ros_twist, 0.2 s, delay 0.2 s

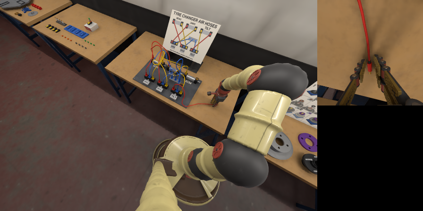R 516 -202 23, 2 -16 -99, 100 7 1, 24. Base. Camera 35 201 855, 41 8 -91, 18 -98 0

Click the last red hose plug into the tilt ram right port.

twist: {linear: {x: 0.000, y: 0.000, z: 0.000}, angular: {x: 0.00, y: 0.00, z: 0.00}}
gripper: {position: 0.000}
cmd_vel: {linear: {x: 0.000, y: 0.000}, angular: {z: 0.00}}
